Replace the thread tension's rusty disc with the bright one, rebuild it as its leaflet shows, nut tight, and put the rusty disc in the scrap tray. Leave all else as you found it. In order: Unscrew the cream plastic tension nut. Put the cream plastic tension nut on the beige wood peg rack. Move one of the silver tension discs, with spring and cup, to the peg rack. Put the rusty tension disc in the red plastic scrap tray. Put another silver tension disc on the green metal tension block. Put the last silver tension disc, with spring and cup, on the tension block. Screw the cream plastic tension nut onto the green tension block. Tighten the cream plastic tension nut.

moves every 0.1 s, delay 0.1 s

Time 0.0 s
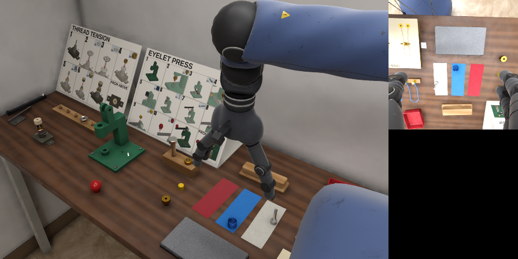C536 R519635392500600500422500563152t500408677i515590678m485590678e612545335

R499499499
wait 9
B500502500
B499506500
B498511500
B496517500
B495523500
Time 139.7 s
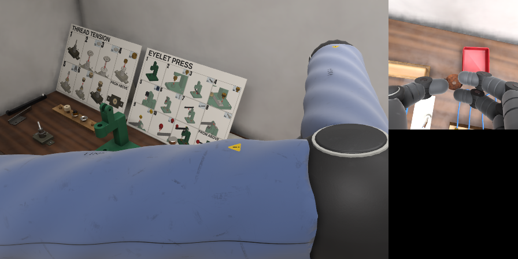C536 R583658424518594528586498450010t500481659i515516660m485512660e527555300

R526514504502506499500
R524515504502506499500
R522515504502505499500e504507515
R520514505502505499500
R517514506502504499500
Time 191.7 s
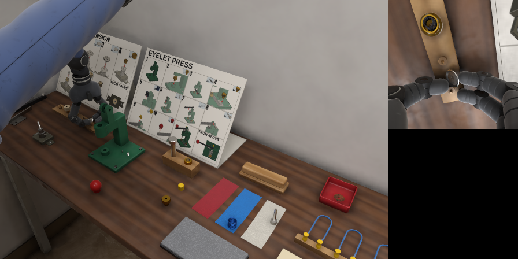C536 R400690521501600501581498558013t500482658i515517660m485517660e454544444

R498499501
hold
Rt500501500i500499500m500499500
R499499501t500499500
Rt500501500
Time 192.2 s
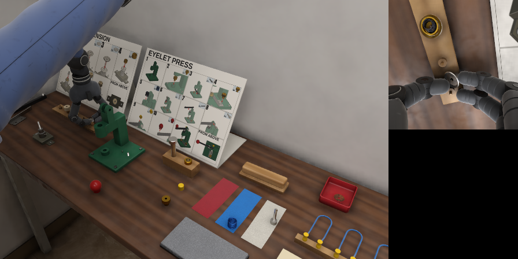C536 R400690521501600501581498558011t500483658i515516660m485516660e453544445

R499499501i500499500m500499500
hold
R499499501
Rt500501500m500499500
Ri500499500
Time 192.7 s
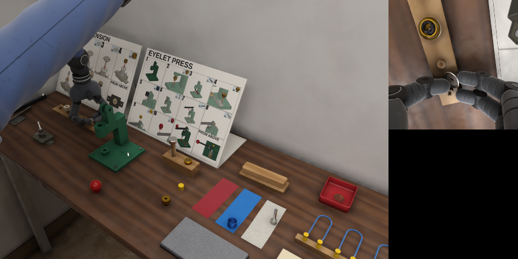C536 R400690522501600501581498558009t500483658i515515660m485515660e453544445

hold
hold
Rt500501499i500498499
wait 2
Rt500501500m500499500
R499499500i500499500
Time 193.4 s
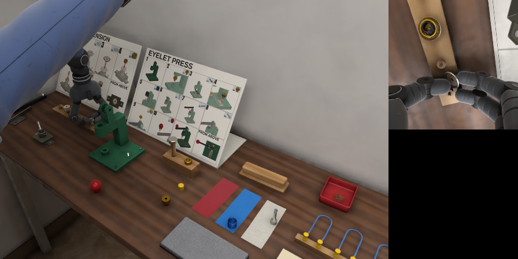C536 R400690522501600501581498558008t500484658i515515660m485514660e453544445

R499498501
hold
R499499501t500501500
Ri500499500
hold
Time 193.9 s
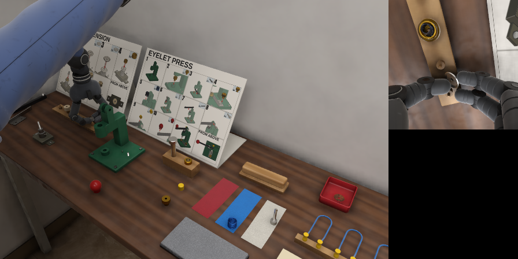C536 R400689522501600501581498558007t500485658i515514660m485513660e453544445

R500499500i500498499
Rm500499500
R499498501
Rt500501500
R499499501
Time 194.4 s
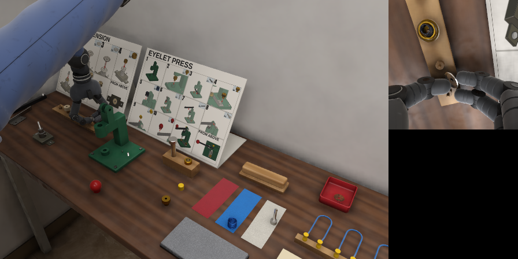C536 R400689523501600501581499558006t500485658i515513659m485513660e453544445

Rt500501500
Ri500499500
R499499500
R499498501t500501500
hold
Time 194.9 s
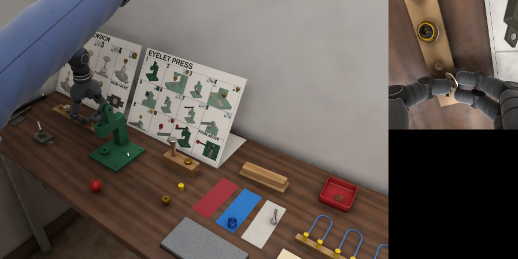C536 R400689523501600501581498558005t500486658i515513659m485513660e452544445

Rm500499500
R500499500t500501500
Ri500499500
hold
hold
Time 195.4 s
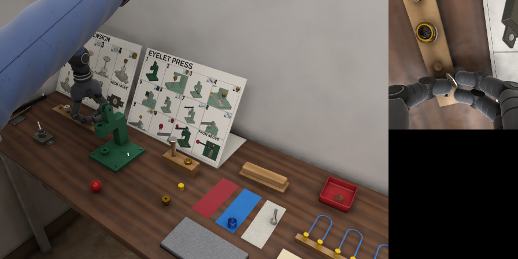C536 R401689524501600501581498558003t500487658i515512659m485512660e452544445

R499498499500499500500t500501500m500499500
R499498498500497500500i500499500
R499497497500496500500
R498496497500496500500t500501501i500499501m500498501
R499499500500501500500t500504501i500496501m500496501
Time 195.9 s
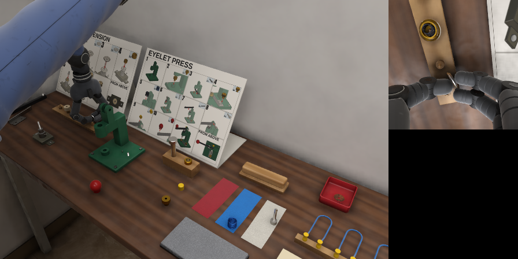C536 R400688523501600501579499562001t500488658i515511659m485511660e452543445

hold
Rt500501499i500499499m500499499
Rt500501499i500498499m500498499
Rt500501499
hold
